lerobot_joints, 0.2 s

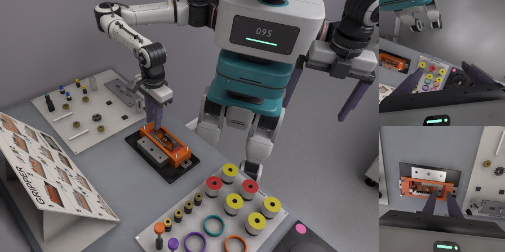R joints 80 65 -80 121 87 -93 -95, 385 -277 945, 0 0 -100, -50 -87 0, 30. L joints 135 37 -107 99 -54 96 -121, 407 168 1174, 0 0 -100, 0 100 0, 128. Torso joints 386. Base. Camera 1012 -13 1613, -69 -15 -71, -29 95 8
{"right_j1.pos": 79.9, "right_j2.pos": 64.7, "right_j3.pos": -79.5, "right_j4.pos": 120.8, "right_j5.pos": 86.8, "right_j6.pos": -93.4, "right_j7.pos": -94.6, "right_grip.pos": 24, "left_j1.pos": 134.5, "left_j2.pos": 37.0, "left_j3.pos": -106.6, "left_j4.pos": 98.8, "left_j5.pos": -54.0, "left_j6.pos": 96.4, "left_j7.pos": -121.4, "left_grip.pos": 100, "t1.pos": 385.8, "forward.pos": 0.0, "left.pos": 0.0, "turn_left.pos": 0.0}

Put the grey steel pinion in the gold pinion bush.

{"right_j1.pos": 80.0, "right_j2.pos": 70.6, "right_j3.pos": -78.1, "right_j4.pos": 119.6, "right_j5.pos": 88.4, "right_j6.pos": -94.1, "right_j7.pos": -98.6, "right_grip.pos": 33, "left_j1.pos": 134.5, "left_j2.pos": 37.0, "left_j3.pos": -106.6, "left_j4.pos": 98.8, "left_j5.pos": -54.0, "left_j6.pos": 96.4, "left_j7.pos": -121.4, "left_grip.pos": 100, "t1.pos": 385.7, "forward.pos": -0.2, "left.pos": 0.0, "turn_left.pos": 0.0}
